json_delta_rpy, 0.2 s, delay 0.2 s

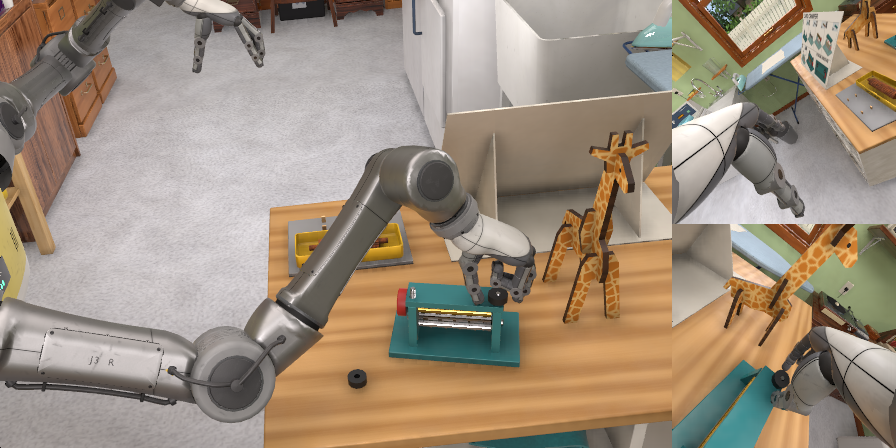R 813 -169 108, -2 3 -100, 97 -23 -2, 22, tips 15 26 134, 16 81 135, 7 48 70, -11 45 62. L 490 464 266, 0 0 -100, -100 0 0, 104, tips 9 10 133, 25 -112 135, 6 -113 135, -11 -113 131. Camera 510 -903 758, 10 83 -55, 98 -17 -8

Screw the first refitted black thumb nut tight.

{"right": {"grip": 0.31, "index": {"index_x": 0.0, "index_y": -1.1, "index_z": -0.7}, "middle": {"middle_x": 0.0, "middle_y": -1.5, "middle_z": 4.3}, "ring": {"ring_x": 0.0, "ring_y": -0.9, "ring_z": 2.7}}}
